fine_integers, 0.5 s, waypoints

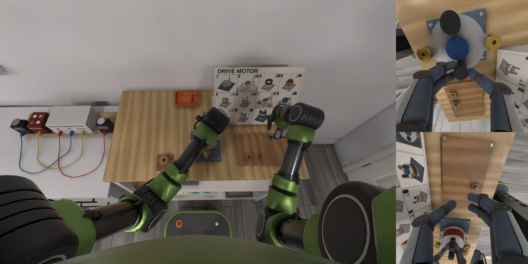R 477 -313 1042, 0 0 -100, -98 -22 0, 20, tips 0 -19 145, 12 18 146, -12 18 147. L 490 -77 993, 0 0 -100, 97 -25 0, 18, tips 0 18 145, 12 -18 147, -12 -17 146. Base. Head 0 62. Camera 97 -1 1755, 47 0 -88, 0 -100 0
47733,-31337,104154,24479,-19650,-38,2010,0,-1917,14524,1151,1793,14647,-1151,1812,14692,49010,-7693,99293,-24805,-19222,52,1778,0,1755,14473,1152,-1751,14683,-1151,-1716,14647,0,0,0,-6,10825

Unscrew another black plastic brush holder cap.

47733,-31359,104142,24481,-19651,-41,2004,0,-1924,14521,1152,1745,14611,-1151,1867,14690,49037,-7729,99309,-20309,-23907,110,282,0,785,14109,1151,-824,14410,-1152,-919,14392,-3,10,0,-4,10825
